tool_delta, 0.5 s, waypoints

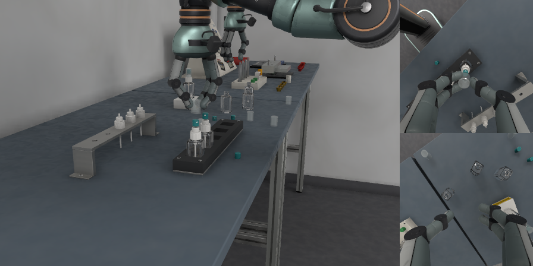R 119 152 1448, 0 100 0, -70 0 -72, 45, tips 0 -32 145, 12 30 146, -12 30 147. L -10 175 827, 0 100 0, -89 0 -45, 10, tips 0 12 145, 12 -14 146, -12 -14 146. Base. Camera 1164, 0 28 96, 100 0 0

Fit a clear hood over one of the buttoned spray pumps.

R501501499500500500501t500500500i500499500m500500500 L501499502501500500490t500488494i500511496m500510496 B500500500
